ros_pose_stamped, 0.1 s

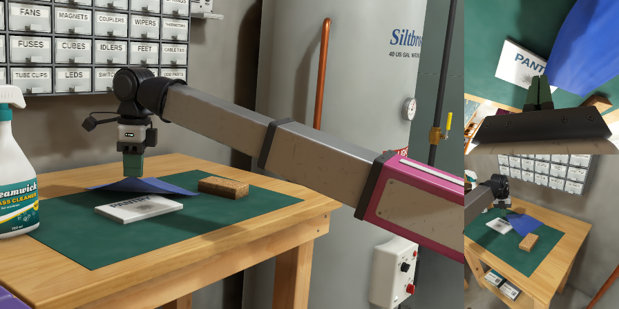R 814 193 942, 0 0 -100, 66 -75 0, 1. Camera -52 876 1221, 64 -74 -21, -75 -66 6
pose: {position: {x: 0.8137, y: 0.1926, z: 0.9418}, orientation: {x: -0.936, y: -0.353, z: 0.002, w: 0.002}}
gripper: {position: 0.0006}

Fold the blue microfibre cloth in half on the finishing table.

pose: {position: {x: 0.7829, y: 0.2192, z: 0.9439}, orientation: {x: -0.931, y: -0.365, z: 0.002, w: 0.002}}
gripper: {position: 0.0038}
